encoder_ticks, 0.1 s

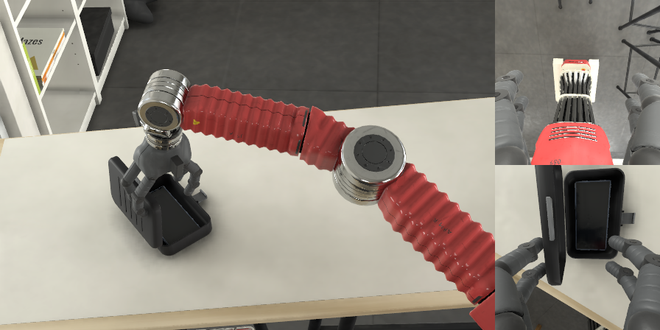R joints -50 139 64 40 -75 90 -47, 689 -522 128, 20 -7 -98, -73 -67 -10, 76, tips 18 -47 147, 18 46 147, -18 45 147, -18 -46 147. L joints 120 10 -69 84 -72 115 -8, 472 -10 192, 0 0 -100, 0 -100 0, 126, tips 18 74 147, 18 -74 147, -18 -74 147, -18 74 147. Torso joints 269. Camera 328 438 1179, 14 -69 -71, -99 -12 -8
1473,3630,2780,2498,1196,3077,1517,76,18,-47,147,18,46,147,-18,45,147,-18,-46,147,3413,2158,1267,3002,1227,3361,1955,126,18,74,147,18,-74,147,-18,-74,147,-18,74,147,269

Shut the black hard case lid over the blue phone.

1450,3663,2769,2357,1224,3169,1415,76,18,-46,147,18,46,147,-18,46,147,-18,-47,147,3413,2158,1267,3002,1227,3361,1955,126,18,74,147,18,-74,147,-18,-74,147,-18,74,147,269
